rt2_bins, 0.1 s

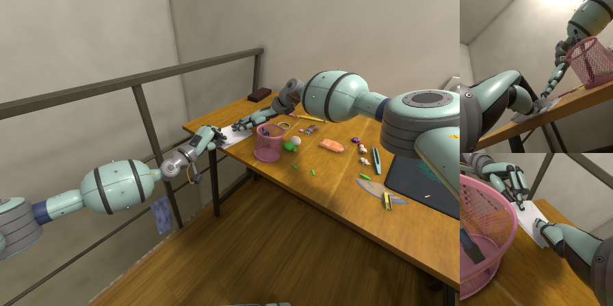R 709 -134 730, -5 3 -100, 48 88 0, 28, tips 55 104 74, 26 140 102, 5 155 100, -16 142 100. L 666 -4 759, 62 -61 -49, -43 26 -86, 0, tips 14 -39 126, 17 -51 126, 6 -44 69, -10 -41 62. Camera 130 -4 1125, 78 -3 -62, -4 -100 0

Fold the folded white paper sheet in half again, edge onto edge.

0 128 128 128 128 128 128 183 128 128 128 128 128 128 128 128 128 128 128 128 128 128 128 128 128 128 255 128 128 128 128 128 128 128 128 128 128 128 128
